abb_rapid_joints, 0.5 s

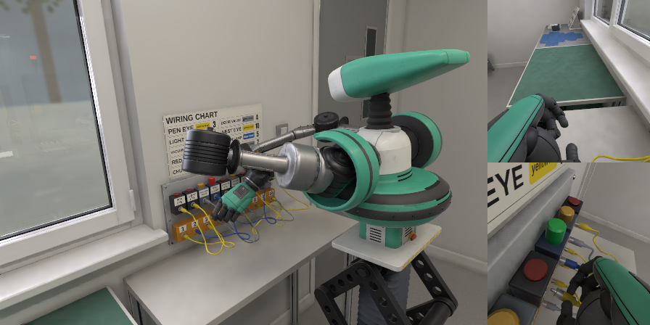R joints 100 -1 -112 62 -99 93 -19, 573 -5 193, 30 14 -94, -3 -99 -16, 2, tips 19 34 106, 19 57 108, 6 45 63, -10 43 57, -22 42 51. L joints 130 63 -136 144 -117 110 11, 354 315 249, 51 14 -85, 27 -96 0, 14, tips 17 -26 106, 18 -68 108, 7 -44 75, -10 -40 66, -22 -39 59. Torso joints 322. Base. Camera -371 810 666, 74 -61 -27, -65 -76 -5
T_ROB_R: MoveAbsJ [100.2,-1.4,-112.2,61.7,-98.6,93.2,-19.1], vmax, fine, tool0;
T_ROB_R: g_MoveTo 2.2;
T_ROB_R: Set_thumb [18.8,33.8,106.1];
T_ROB_R: Set_index [18.7,57.5,108.1];
T_ROB_R: Set_middle [6.3,44.5,63.3];
T_ROB_R: Set_ring [-9.9,42.7,56.8];
T_ROB_R: Set_little [-21.8,41.7,51.3];
T_ROB_L: MoveAbsJ [129.9,62.9,-135.9,143.8,-116.8,109.6,11.2], vmax, fine, tool0;
T_ROB_L: g_MoveTo 14.2;
T_ROB_L: Set_thumb [17.4,-26.4,106.3];
T_ROB_L: Set_index [17.5,-67.7,107.8];
T_ROB_L: Set_middle [6.5,-43.7,74.6];
T_ROB_L: Set_ring [-10.1,-40.0,65.8];
T_ROB_L: Set_little [-21.5,-38.5,59.2];
Set_torso [322.1];
Set_base [0.0,0.0,0.0];

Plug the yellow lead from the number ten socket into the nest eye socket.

T_ROB_R: MoveAbsJ [97.5,-1.5,-109.0,59.2,-102.2,94.9,-21.0], vmax, fine, tool0;
T_ROB_R: g_MoveTo 0.0;
T_ROB_R: Set_thumb [19.2,36.7,104.4];
T_ROB_R: Set_index [19.4,53.4,106.0];
T_ROB_R: Set_middle [6.3,44.5,63.4];
T_ROB_R: Set_ring [-10.2,43.2,56.3];
T_ROB_R: Set_little [-21.4,41.7,51.2];
T_ROB_L: MoveAbsJ [129.5,62.7,-136.0,143.6,-117.0,109.4,11.4], vmax, fine, tool0;
T_ROB_L: g_MoveTo 14.1;
T_ROB_L: Set_thumb [17.3,-26.8,106.3];
T_ROB_L: Set_middle [6.5,-43.7,74.7];
T_ROB_L: Set_ring [-10.1,-40.0,65.9];
T_ROB_L: Set_little [-21.0,-38.7,58.9];
Set_torso [324.3];
